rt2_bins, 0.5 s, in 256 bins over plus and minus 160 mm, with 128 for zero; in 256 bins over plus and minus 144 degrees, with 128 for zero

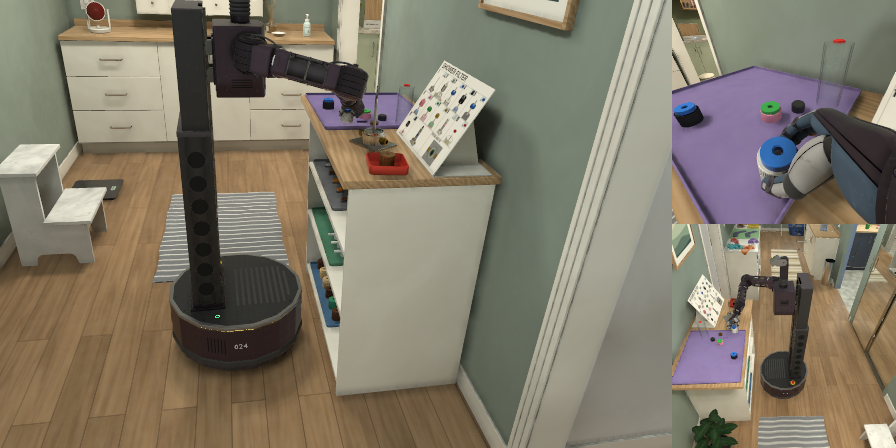R 437 90 918, -22 63 -74, 94 33 0, 41, tips 13 12 104, 20 66 105, 5 66 105, -8 34 48, -18 34 44. Base. Camera -34 -1785 1463, 21 86 -46, 98 -21 5

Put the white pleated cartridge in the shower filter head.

0 130 123 156 128 128 128 172 128 128 128 128 128 128 128 128 128 127 129 127 128 129 127 128 128 128
